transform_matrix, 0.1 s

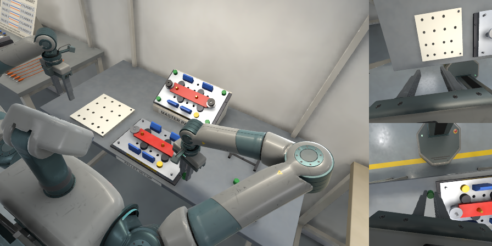R 416 -156 74, 0 0 -100, 26 97 0, 22. L 399 492 186, 0 0 -100, 0 -100 0, 66. Base. Camera -45 -347 867, 64 31 -71, 52 -85 9
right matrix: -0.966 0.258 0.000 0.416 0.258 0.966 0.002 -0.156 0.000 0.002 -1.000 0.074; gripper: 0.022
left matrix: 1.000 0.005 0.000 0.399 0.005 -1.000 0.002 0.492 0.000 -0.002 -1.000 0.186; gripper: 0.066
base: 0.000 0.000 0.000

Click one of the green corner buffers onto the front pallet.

right matrix: -0.966 0.257 -0.002 0.416 0.257 0.966 0.001 -0.097 0.003 0.001 -1.000 0.104; gripper: 0.000
left matrix: 1.000 0.005 0.000 0.399 0.005 -1.000 0.001 0.493 0.000 -0.001 -1.000 0.186
